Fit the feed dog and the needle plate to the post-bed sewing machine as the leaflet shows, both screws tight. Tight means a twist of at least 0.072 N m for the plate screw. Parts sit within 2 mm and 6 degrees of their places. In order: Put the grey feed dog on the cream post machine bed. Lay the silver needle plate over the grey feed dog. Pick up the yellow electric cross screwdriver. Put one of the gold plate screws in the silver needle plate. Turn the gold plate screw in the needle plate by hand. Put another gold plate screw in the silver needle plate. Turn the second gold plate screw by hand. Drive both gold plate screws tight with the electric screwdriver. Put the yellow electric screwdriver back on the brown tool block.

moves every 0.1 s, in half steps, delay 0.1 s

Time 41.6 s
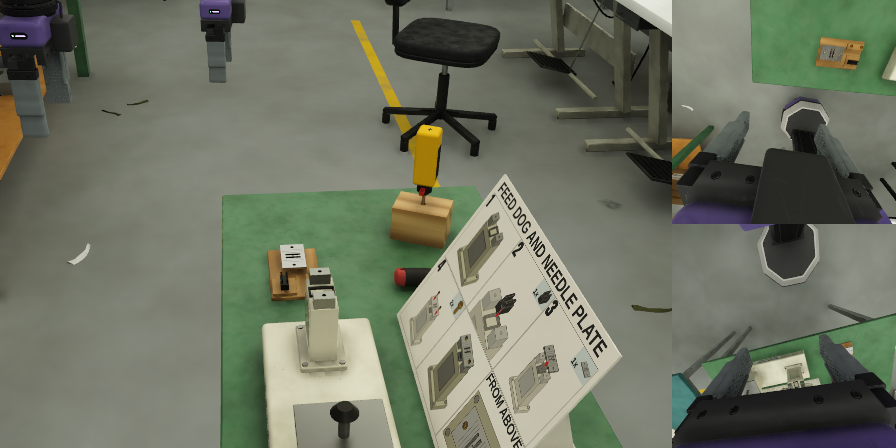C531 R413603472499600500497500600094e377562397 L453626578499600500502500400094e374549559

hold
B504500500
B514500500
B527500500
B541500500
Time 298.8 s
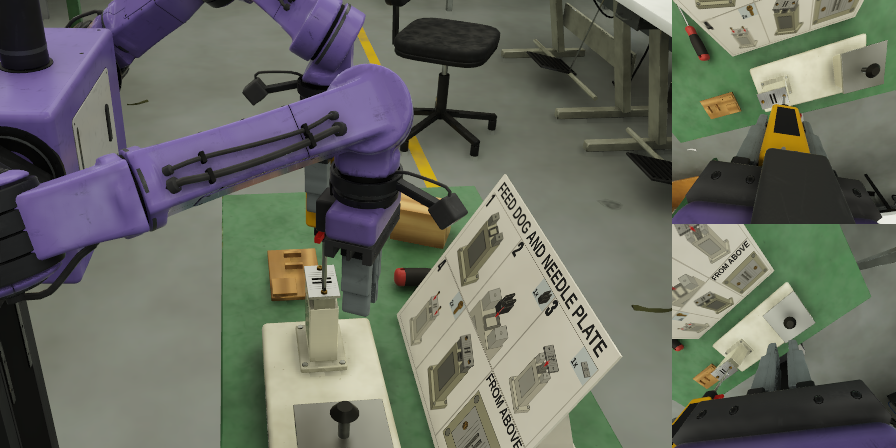C531 R509629412501600499465500406015e434586376 L500627465500600500466500406047e457572538

hold
L498508500
hold
hold
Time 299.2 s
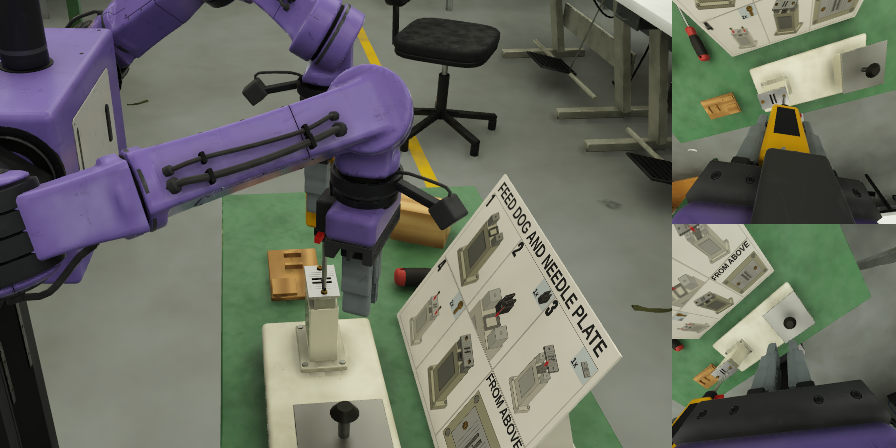C531 R509629412501600499465500406015e434586376 L500627465501600500466500406047e457572538

L500506502
hold
hold
hold
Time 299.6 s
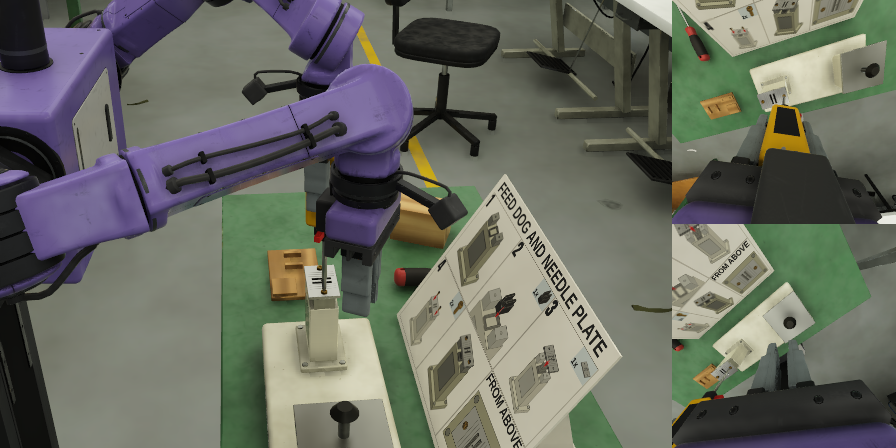C531 R509629412501600499465500406015e434586376 L500627465501600500466500406047e457572538

L500504500
hold
L498506500
hold
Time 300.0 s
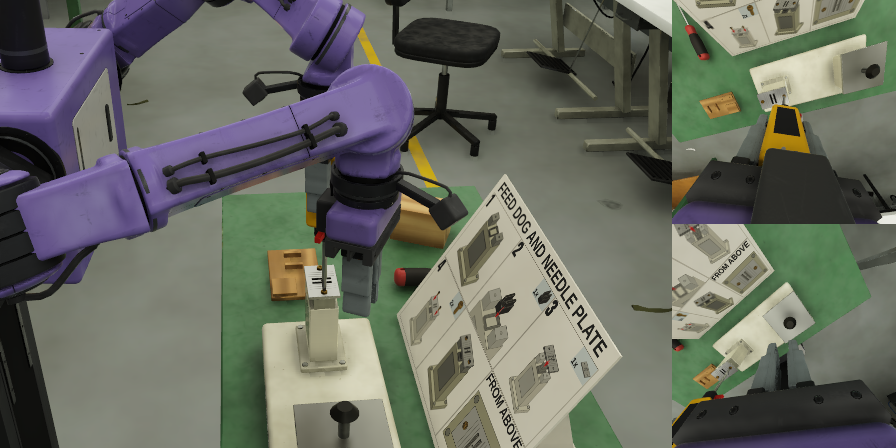C531 R509629412501600499465500406015e434586376 L500627465500600500467500406047e457572538

hold
L500508500
hold
L500506500
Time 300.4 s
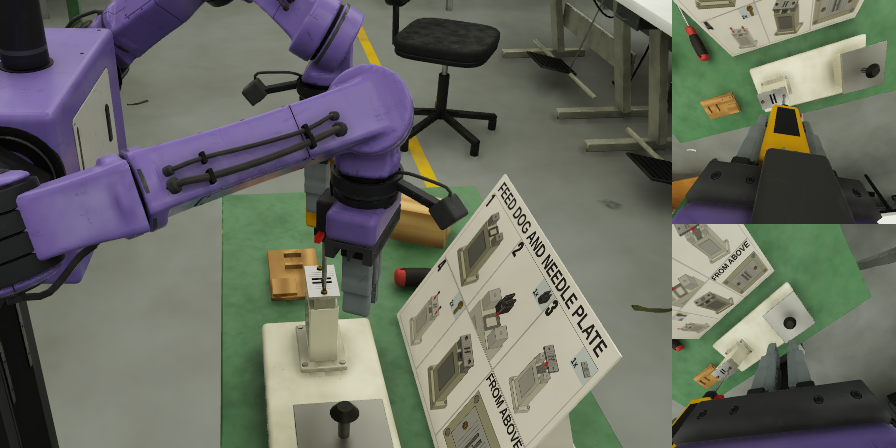C531 R509629412501600499465500406015e434586376 L500627465500600500467500406047e457572538

hold
hold
hold
L498506500
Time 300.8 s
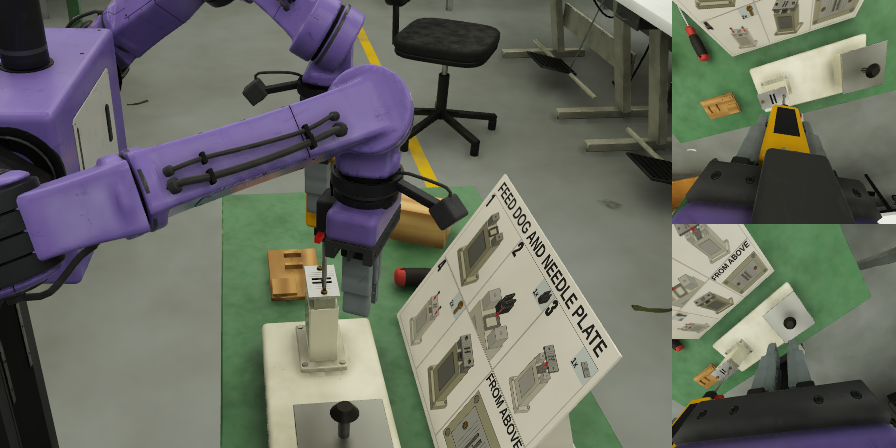C531 R509629412501600499465500406015e434586376 L500627465500600500467500406047e457572538

hold
hold
hold
L500498500500500500500
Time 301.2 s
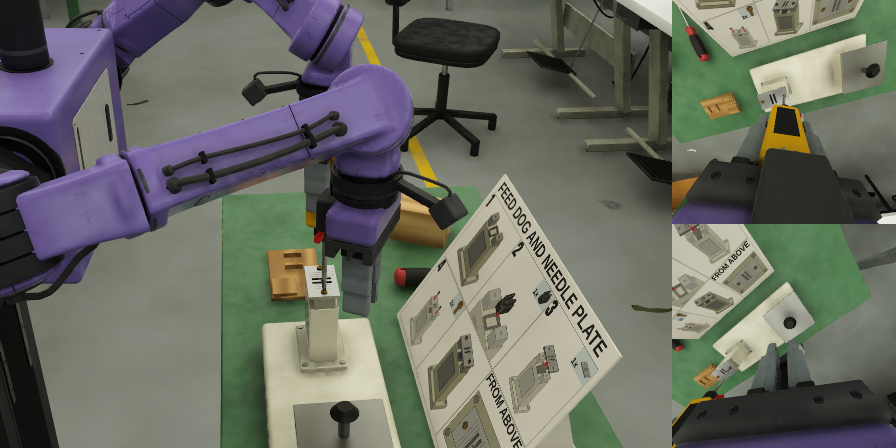C531 R509629412501600499465500406015e434586376 L500627465501600500466500406047e457572538

hold
hold
hold
hold
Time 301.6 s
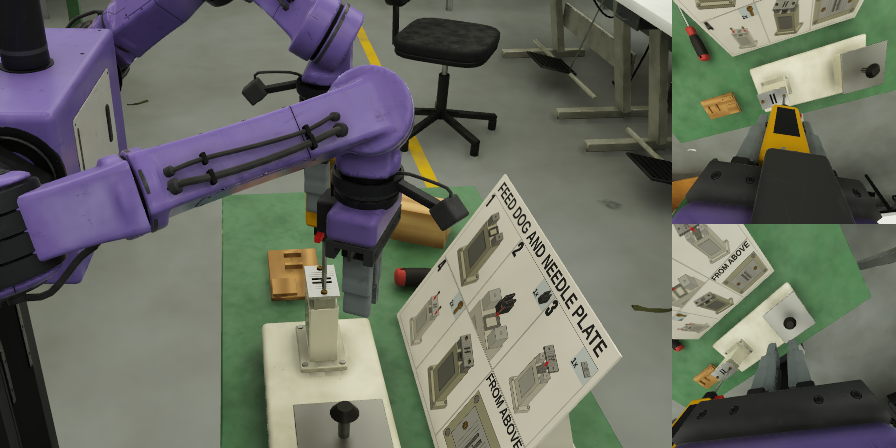C531 R509629412501600499465500406015e434586376 L500627465501600500466500406047e457572538

L500498500
hold
L500496500
hold
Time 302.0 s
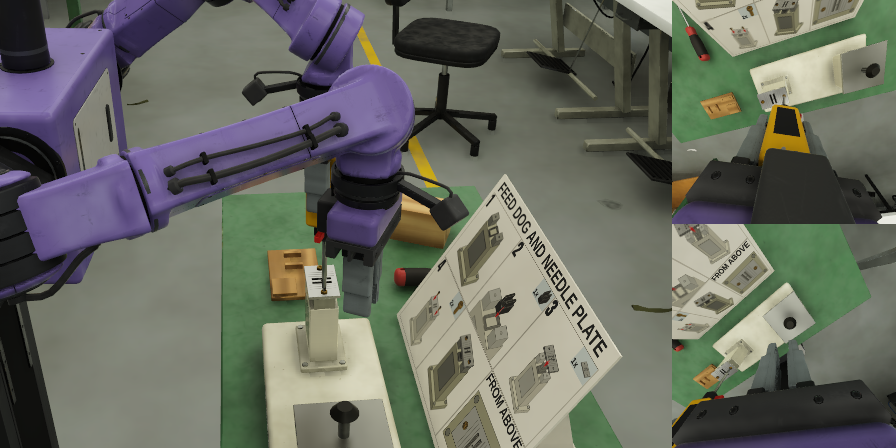C531 R509629412501600499465500406015e434586376 L500627465501600500466500406047e457572538

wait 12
L498502500
L498506500
L498510500
L500512500
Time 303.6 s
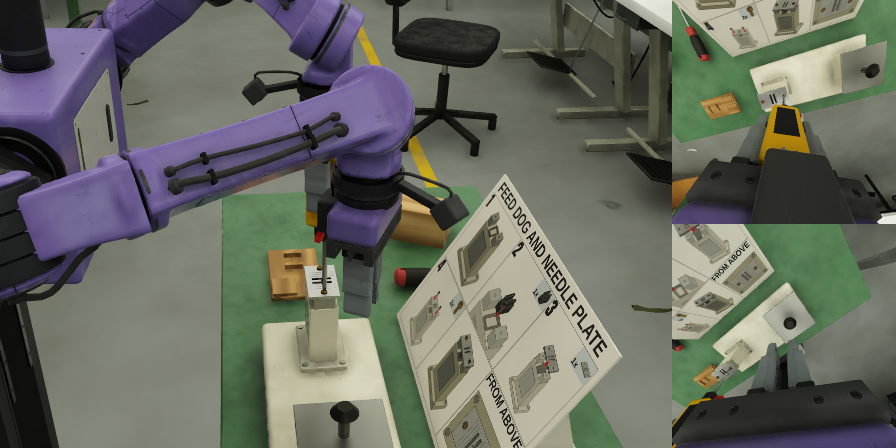C531 R509629412501600499465500406015e434586376 L499627465501600500466500406047e457572538

hold
L502510500
hold
hold
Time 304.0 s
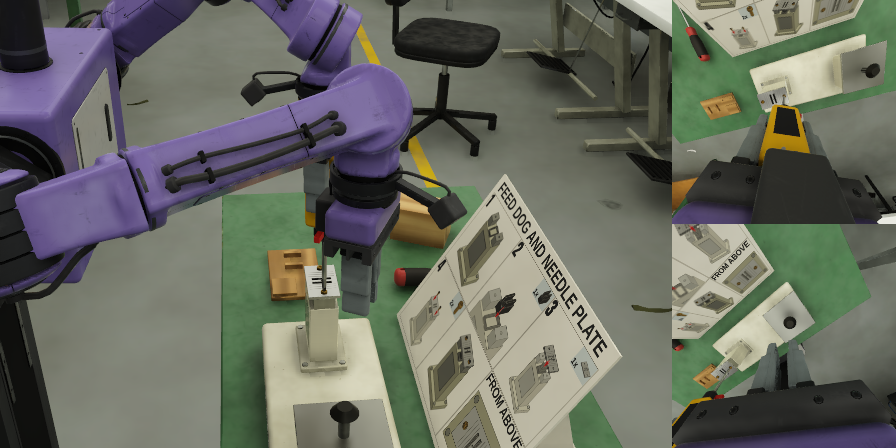C531 R508629412501600499465500406015e434586376 L499628465501600499466500406047e457572538

hold
hold
L500510500
hold
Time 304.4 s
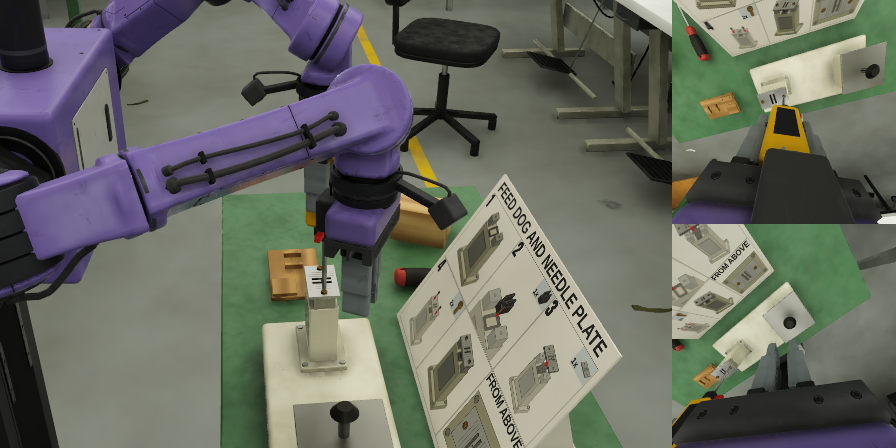C531 R508629412501600499465500406015e434586376 L499628465501600499466500406047e457572538

L500504500
L500500500
L500494500
L500488502
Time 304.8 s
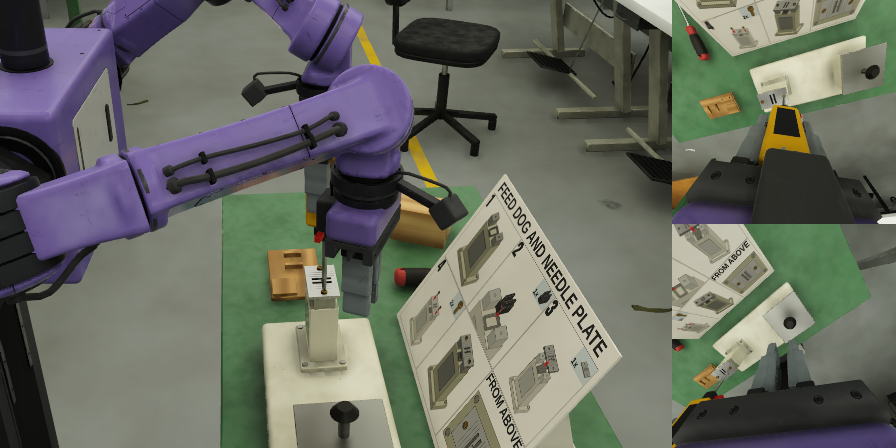C531 R509629412501600499465500406015e434586376 L500627465501600500466500406047e457571538

L500480502
L498472502
L498474502
hold
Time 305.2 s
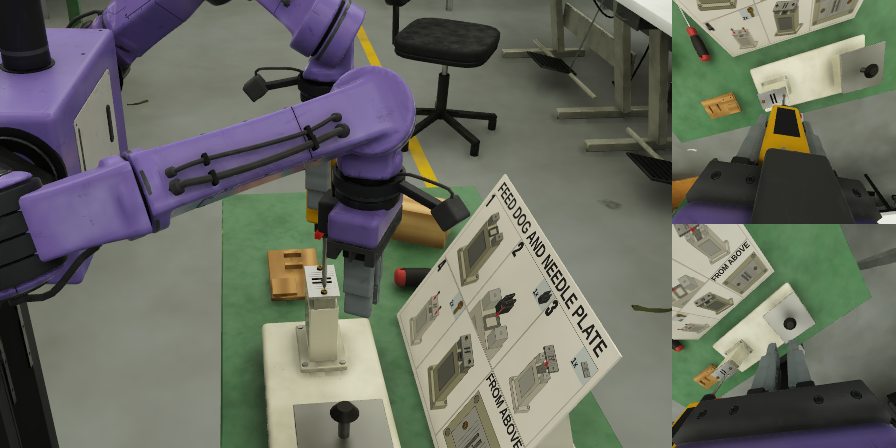C531 R509629412501600499465500406015e434586376 L500625465501600500466500406047e456571538

hold
L500496500
hold
hold
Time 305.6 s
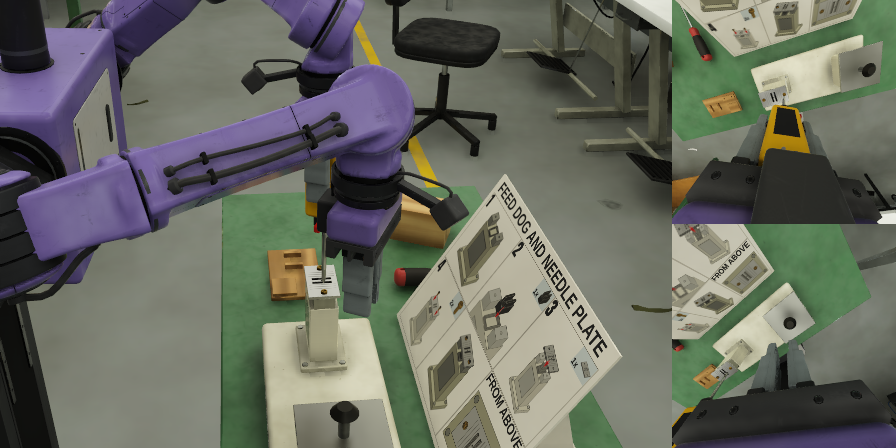C531 R509629412501600499465500406015e434586376 L500624465501600500466500406047e456571538

hold
L500484508
L501472518500498500500
L502466534
L501468550500496500500
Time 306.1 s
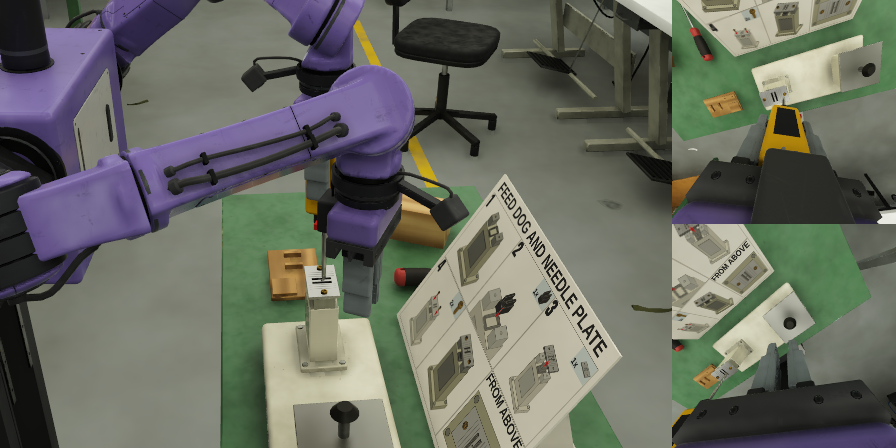C531 R509629412501600499465500406015e434586376 L500622466501600500466500406047e455569539

L502480566e501478564
L504488580
L507496593
L510498603
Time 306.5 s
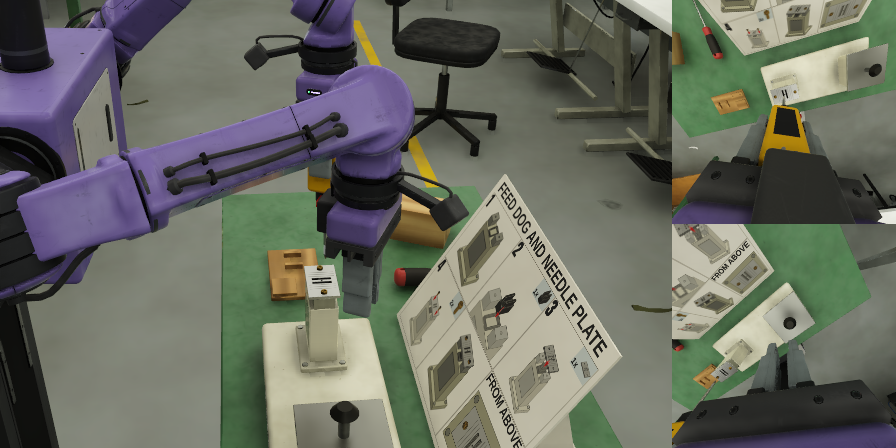C531 R509629412501600500465500406015e434586376 L500619476501600499468500405047e455565550

L512500609e497490596
L514500611
L514502613
L514502611
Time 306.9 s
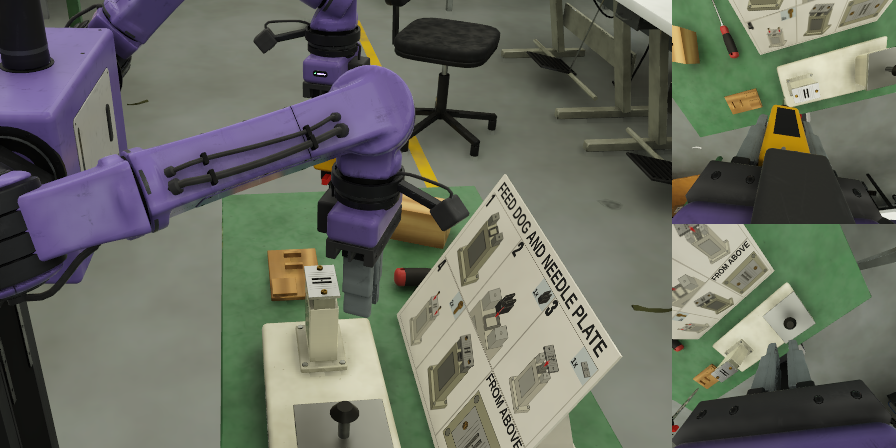C531 R509629412501600500465500406015e434586376 L502619492501600499468500405047e455564564

L516504607e489506586
L521506601
L527510598
L531512596
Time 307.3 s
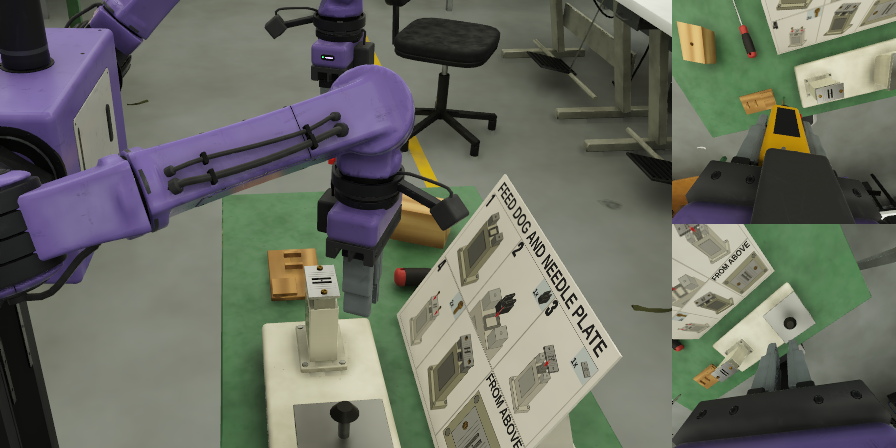C531 R509629412501600500465500406015e434586376 L505620508501600499468500405047e453565577

L535516592e497524560
L539522590
L543526590
L547530591
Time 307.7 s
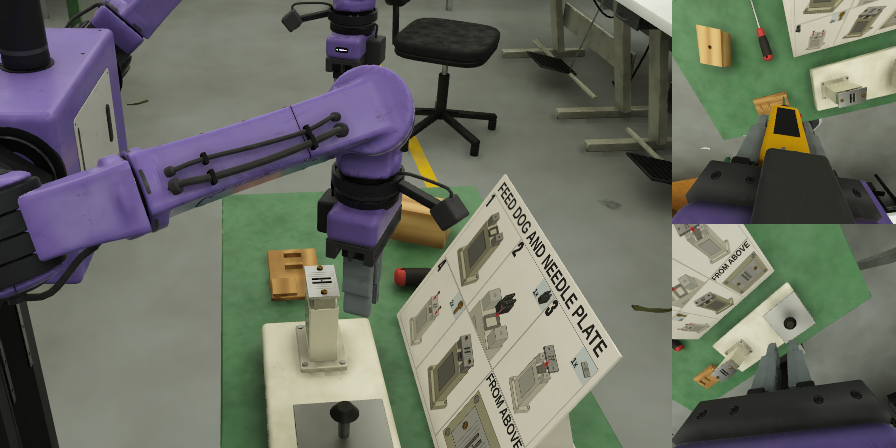C531 R509629412501600499465500406015e434586376 L510623523501600499468500405047e453569586

L549534589
L549538587
L551538585e508538536
L553538585
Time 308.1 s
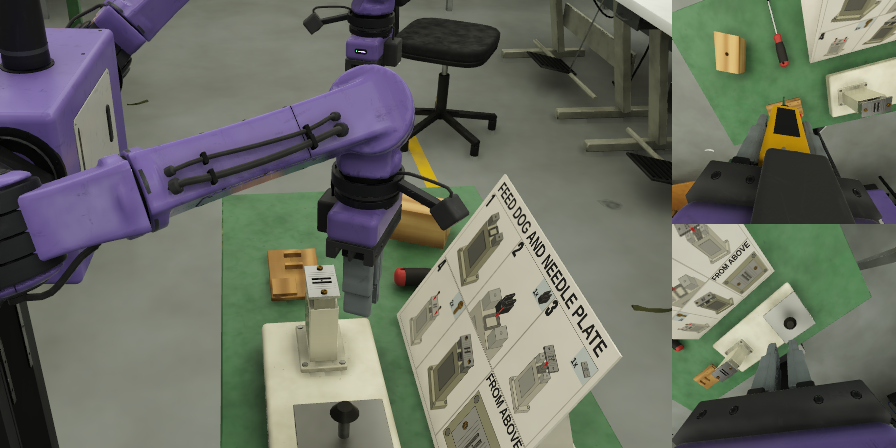C531 R509629412501600499465500406015e434586376 L518628536501600499468500405047e453573592

L555538585
L560540583
L558540581
L558540575
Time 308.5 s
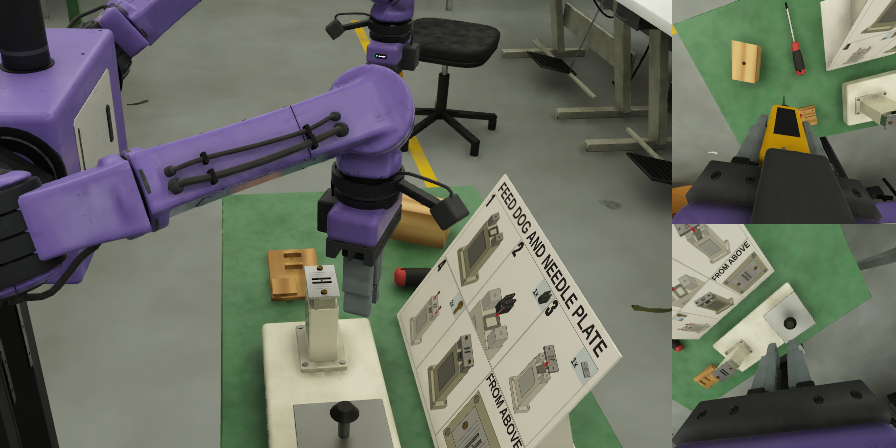C531 R509629412501600499465500406015e434586376 L527635549500600499468500405047e456579595

L556540573e520540509
L558542573
L558542571
L558544569
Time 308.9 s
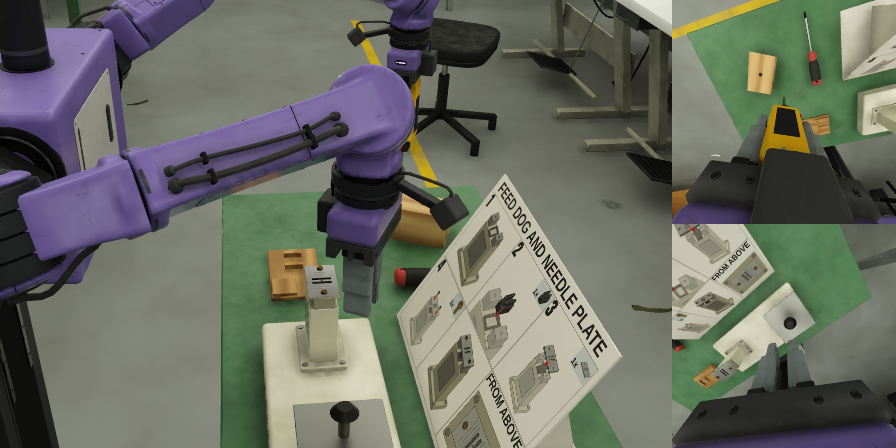C531 R509629412501600499465500406015e434586376 L536641560500600499468500405047e459586596

L555542561
L549538551
L540528538
L529520526
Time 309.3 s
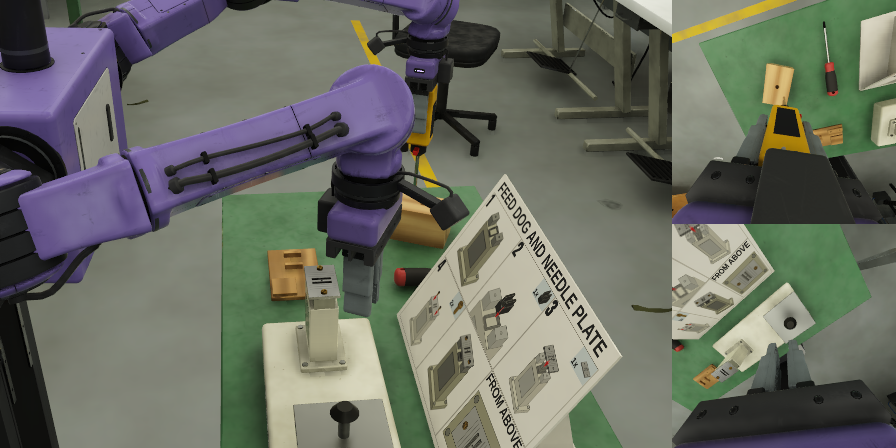C531 R509629412501600499465500406015e434586376 L544648570500600499468500405047e463591593

L517510515
hold
hold
hold
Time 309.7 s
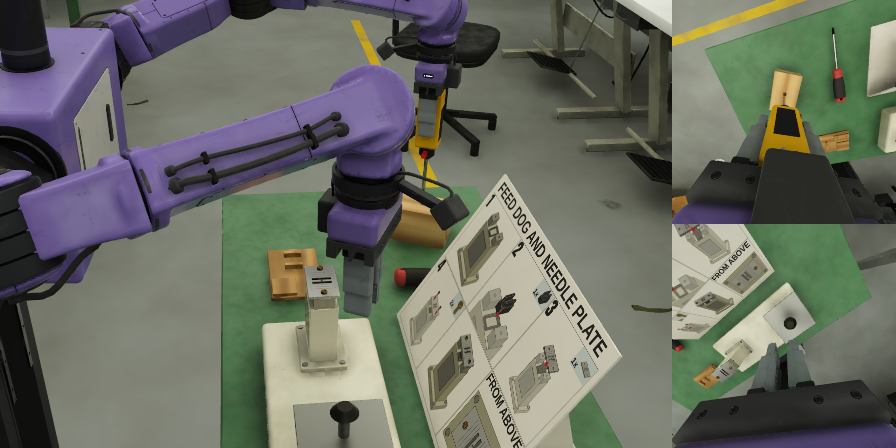C531 R509629412501600499465500406015e434586376 L547650573501600500468500405047e464593592

hold
hold
hold
L500496496
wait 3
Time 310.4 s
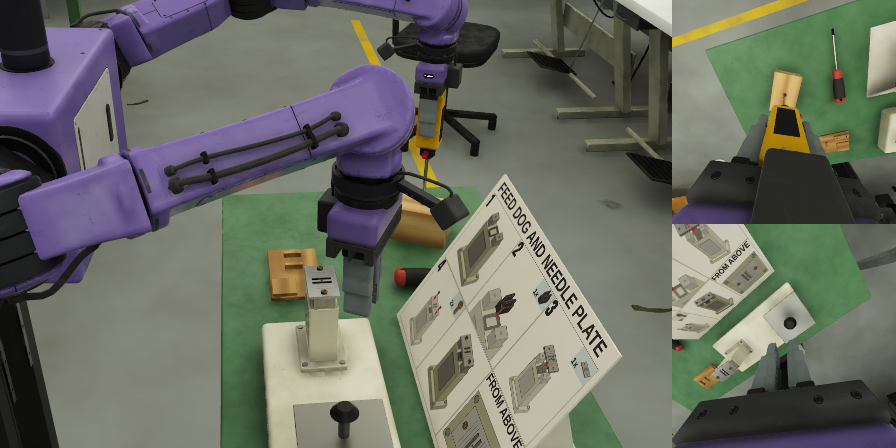C531 R509629412501600499465500406015e434586376 L547650572501600500468500405047e464593592

hold
L498498500
L498502500
L498504498
L498508498
L498510498
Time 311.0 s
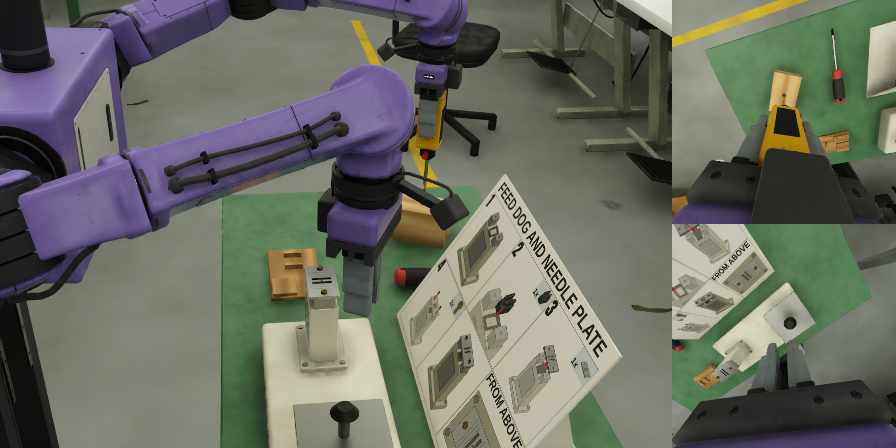C531 R509629412501600499465500406015e434586376 L547651572501600500468500405047e464593592

L498510500
L498508500
L498506500
L500506500
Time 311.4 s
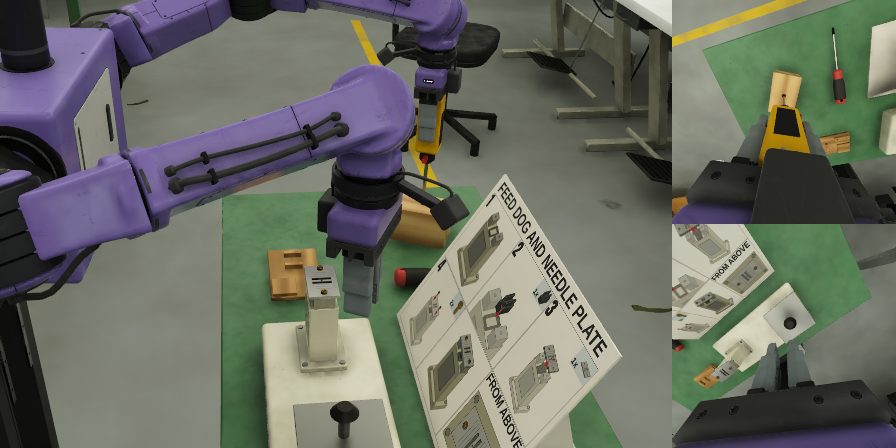C531 R509629412501600499465500406015e434586376 L547653572501600500468500405047e464593592

L500508500
L500512500
L500514498
L500514498
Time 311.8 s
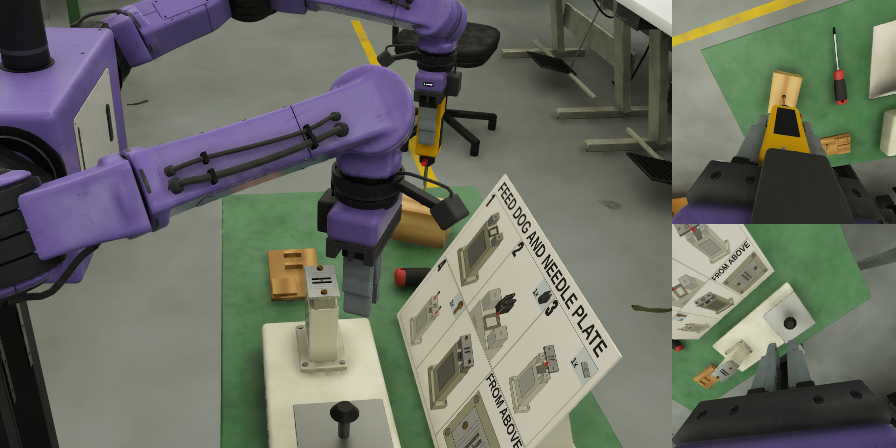C531 R509629412501600499465500406015e434586376 L547654572501600500468500405047e465594592

L500514500
L498512500
L498512500
L498512500e500512506
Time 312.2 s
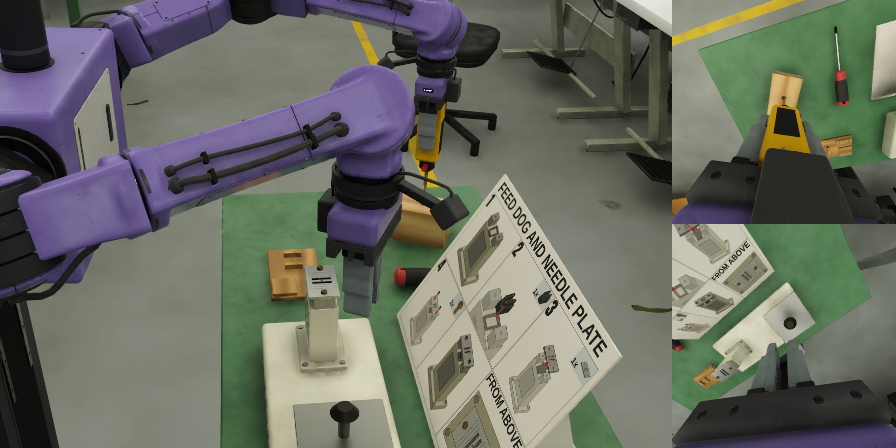C531 R509629412501600499465500406015e434586376 L547657572501600500468500405047e465595592

L500514500
L500514498
L500514498
L500514498
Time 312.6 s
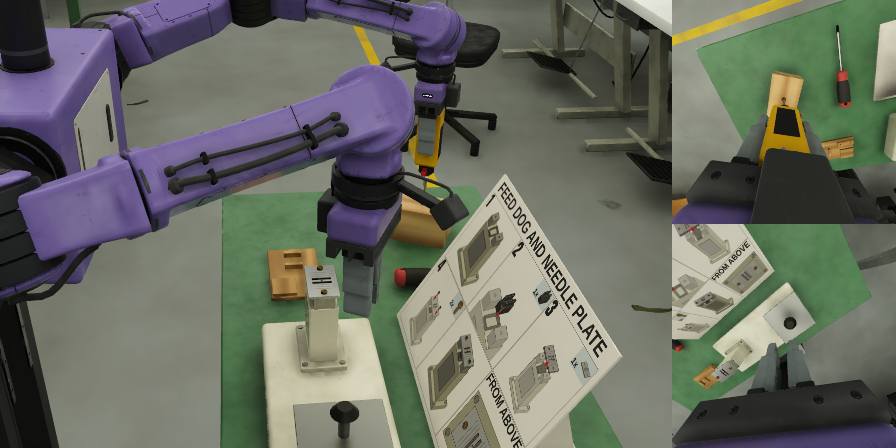C531 R509629412501600499465500406015e434586376 L547660572501600500468500405047e465597593

L500514498
L500514498
L500512498
L498512498
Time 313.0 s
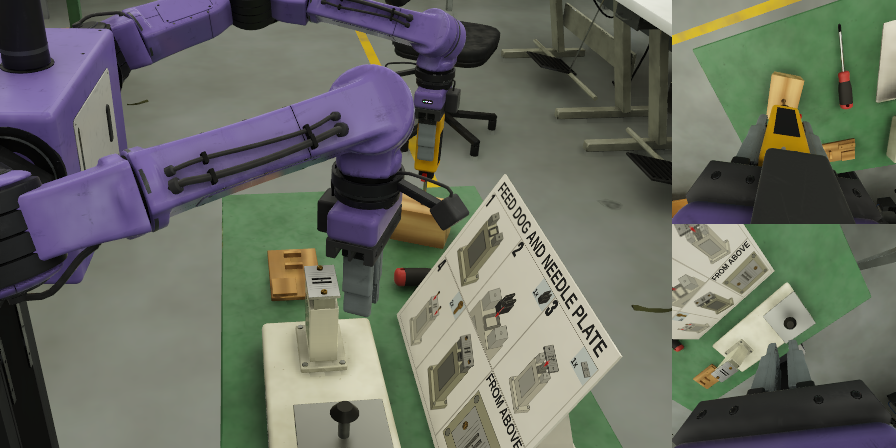C531 R509629412501600499465500406015e434586376 L547662572501600500468500405047e465598593

L498512498
L498514500
L498514500
L498514502498500500500
